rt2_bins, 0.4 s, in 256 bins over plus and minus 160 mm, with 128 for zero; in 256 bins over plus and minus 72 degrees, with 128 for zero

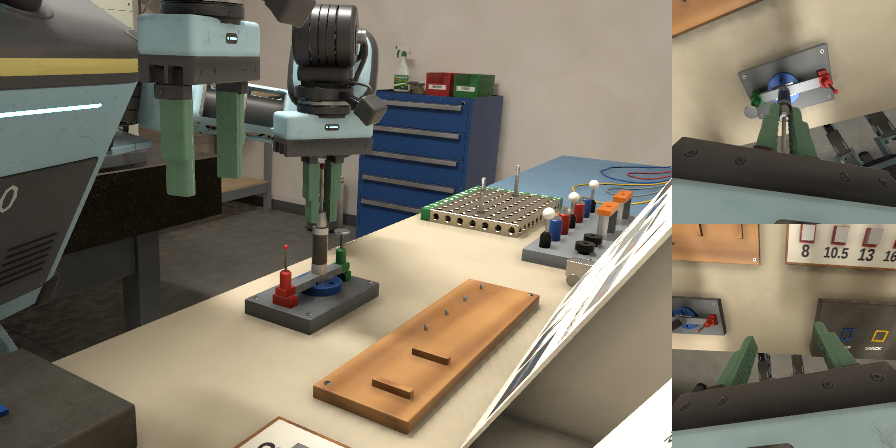R 440 -131 212, 0 0 -100, 0 -100 0, 70. L 455 124 122, 0 0 -100, -73 -68 0, 13. Camera 696 -588 310, -29 92 -26, 95 31 4

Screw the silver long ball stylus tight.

0 128 128 128 128 128 128 93 128 128 128 128 128 128 189
